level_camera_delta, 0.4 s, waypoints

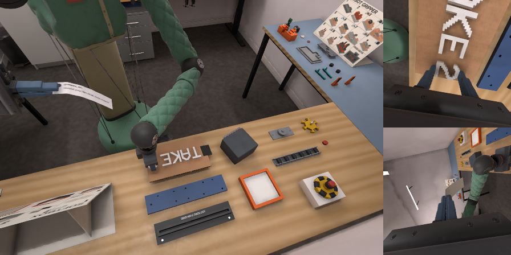R -305 337 330, 94 21 28, -20 98 -6, 0. L -134 767 347, 0 100 0, 28 0 -96, 53. Camera 823, 3 83 56, 100 -4 0

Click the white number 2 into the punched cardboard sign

R500500499500500500501 L502502500500500500490
